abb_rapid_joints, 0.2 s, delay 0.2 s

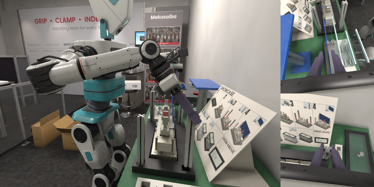R joints 66 67 -56 104 -112 70 27, 589 -351 1024, 60 9 -79, 14 -99 0, 25. L joints 79 75 -75 104 -61 73 -56, 442 253 1013, 9 -60 -79, -99 -14 0, 30. Torso joints 382. Base. Camera 568 -836 1223, -32 91 -25, 94 33 0
T_ROB_R: MoveAbsJ [65.8,66.7,-55.5,104.2,-112.4,69.9,26.7], vmax, fine, tool0;
T_ROB_R: g_MoveTo 24.7;
T_ROB_L: MoveAbsJ [78.8,75.0,-74.7,104.3,-61.1,72.8,-56.1], vmax, fine, tool0;
T_ROB_L: g_MoveTo 29.7;
Set_torso [381.9];
Set_base [0.0,0.0,0.0];

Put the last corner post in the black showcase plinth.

T_ROB_R: MoveAbsJ [64.8,67.5,-55.6,104.8,-112.7,69.0,26.9], vmax, fine, tool0;
T_ROB_R: g_MoveTo 0.0;
Set_base [-0.1,0.0,0.0];
